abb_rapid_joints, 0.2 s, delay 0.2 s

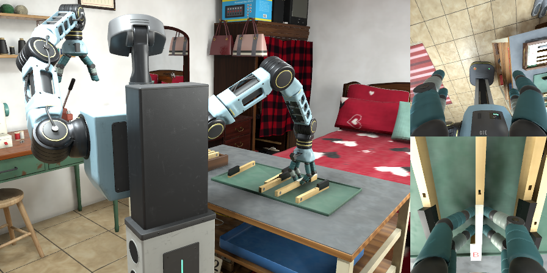R joints 28 136 -100 94 -31 43 94, 37 -670 29, 0 0 -100, 98 21 0, 7, tips 19 -10 131, 19 13 131, -19 12 131, -19 -11 131. L joints 139 2 -111 42 -44 115 -49, 475 60 429, 0 0 -100, 0 -100 0, 112, tips 19 66 131, 19 -66 131, -19 -66 131, -19 66 131. Torso joints 614. Base. Camera -874 406 520, 81 -54 -23, -56 -83 0
T_ROB_R: MoveAbsJ [27.8,135.7,-99.5,94.1,-31.3,42.6,94.3], vmax, fine, tool0;
T_ROB_R: g_MoveTo 6.6;
T_ROB_R: Set_thumb [18.7,-10.1,131.2];
T_ROB_R: Set_index [18.6,12.8,131.2];
T_ROB_R: Set_middle [-18.6,11.8,131.2];
T_ROB_R: Set_ring [-18.6,-11.2,130.5];
T_ROB_L: MoveAbsJ [138.8,2.3,-110.8,41.6,-43.8,115.1,-49.3], vmax, fine, tool0;
T_ROB_L: g_MoveTo 111.7;
T_ROB_L: Set_thumb [18.6,66.1,131.0];
T_ROB_L: Set_index [18.6,-66.1,131.0];
T_ROB_L: Set_middle [-18.6,-66.1,131.0];
T_ROB_L: Set_ring [-18.6,66.1,131.0];
Set_torso [614.0];
Set_base [0.0,0.0,0.0];

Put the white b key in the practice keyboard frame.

T_ROB_R: MoveAbsJ [26.9,138.2,-97.8,94.7,-30.8,45.0,94.2], vmax, fine, tool0;
T_ROB_R: g_MoveTo 0.0;
T_ROB_R: Set_thumb [18.6,4.1,124.6];
T_ROB_R: Set_index [18.6,-8.1,121.3];
T_ROB_R: Set_middle [-18.6,-8.7,121.0];
T_ROB_R: Set_ring [-18.6,6.3,121.9];
